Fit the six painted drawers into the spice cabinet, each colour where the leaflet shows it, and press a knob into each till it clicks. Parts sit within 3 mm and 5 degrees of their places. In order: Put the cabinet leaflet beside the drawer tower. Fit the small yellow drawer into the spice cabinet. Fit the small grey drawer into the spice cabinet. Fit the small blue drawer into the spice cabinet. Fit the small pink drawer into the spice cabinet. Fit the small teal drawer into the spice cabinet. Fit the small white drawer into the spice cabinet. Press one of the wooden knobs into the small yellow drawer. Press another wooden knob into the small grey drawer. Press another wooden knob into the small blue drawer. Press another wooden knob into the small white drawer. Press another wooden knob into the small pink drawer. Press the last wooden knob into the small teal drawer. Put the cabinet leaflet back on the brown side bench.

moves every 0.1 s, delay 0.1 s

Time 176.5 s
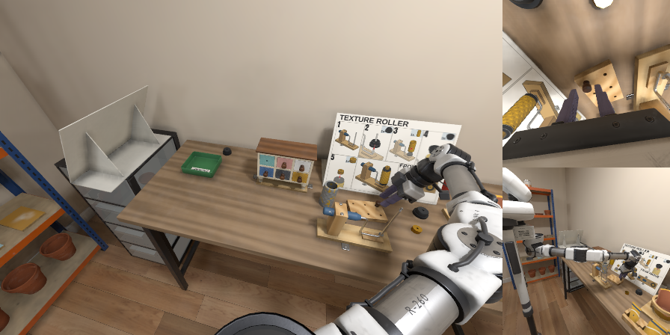C540 R618641367469594513461500408032e585578286

R497510501
R498507501
hold
hold
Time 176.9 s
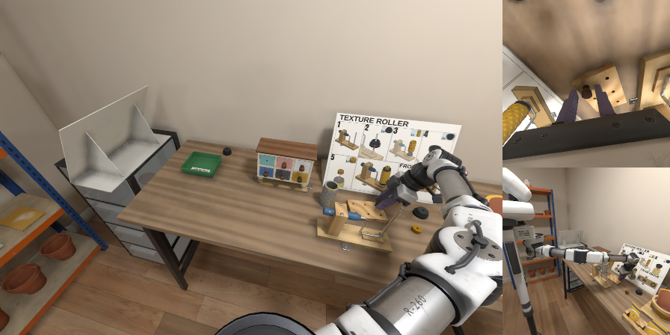C540 R617644368469594513461500408032e585580286

hold
R500500500500500500468
hold
hold
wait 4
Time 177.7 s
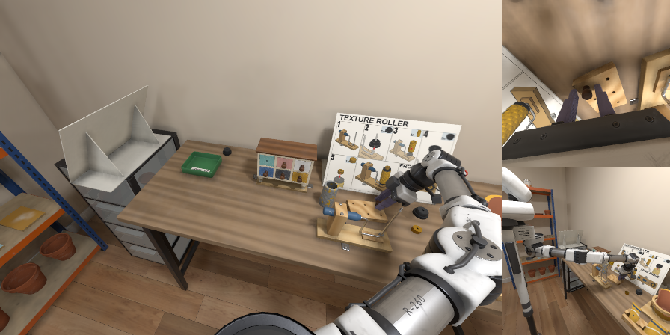C540 R617645368469594513461500408032e585580286

hold
hold
hold
R500496500
R500490500
